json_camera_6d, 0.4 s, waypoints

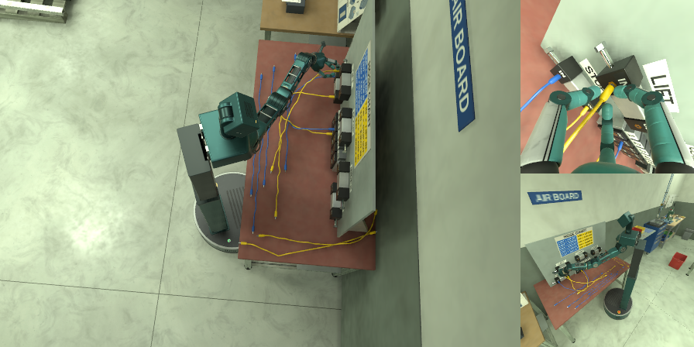R 385 -542 2159, 82 23 52, 21 72 -66, 25, tips 0 -21 153, 18 10 152, -18 10 152. Base. Camera 2122, 3 -30 -95
{"arm": {"position": [0.385, -0.542, 2.159], "rotation": [0.529, -0.652, -0.543, 0.211, 0.721, -0.660], "gripper": 0.025, "thumb": [0.000, -0.021, 0.153], "index": [0.018, 0.010, 0.152], "middle": [-0.018, 0.010, 0.152]}, "base": [0.000, 0.000, 0.000]}

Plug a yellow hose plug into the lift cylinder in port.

{"arm": {"position": [0.371, -0.540, 2.160], "rotation": [0.329, -0.704, -0.629, 0.097, 0.688, -0.719], "gripper": 0.025, "thumb": [0.000, -0.020, 0.153], "index": [0.018, 0.010, 0.152], "middle": [-0.017, 0.010, 0.152]}, "base": [0.000, 0.000, 0.000]}
